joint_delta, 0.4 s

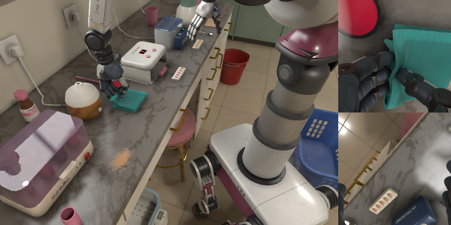R joints 107 -15 26 68 -32 -43 -44, 549 17 915, 0 0 -100, 0 100 0, 126, tips 0 -75 145, 23 74 147, 0 74 147, -23 74 147. L joints 104 29 -15 87 24 -25 -5, 399 479 813, -9 -11 -99, -64 -75 14, 5, tips 0 11 144, 23 -8 145, 0 -12 147, -23 -9 146. Torso joints 311. Camera -343 584 1403, 66 -29 -69, -40 -92 0

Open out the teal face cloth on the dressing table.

L498501502500501505499504t500505501i500493501m500495500r500493501
